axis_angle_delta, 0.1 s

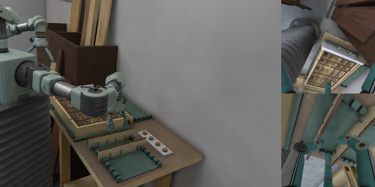R 225 -514 104, -4 -7 -100, -49 -87 8, 38, tips 0 -17 147, 28 16 147, -28 16 147. L 444 209 265, 0 0 -100, 89 45 0, 142, tips 0 109 127, 95 -55 129, -95 -55 129. Base. Camera -691 -1046 715, 85 38 -37, 44 -89 11

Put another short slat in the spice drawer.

right position: -3.1 -5.3 0.0; gripper: 3.8; thumb: 0.0 -0.1 0.0; index: 0.0 0.0 0.0; middle: 0.0 0.0 0.0
left position: 0.0 0.0 0.0; thumb: 0.0 0.0 0.0; index: 0.1 -0.1 -0.1; middle: -0.1 -0.1 -0.1
base: 0.0 0.0 0.0
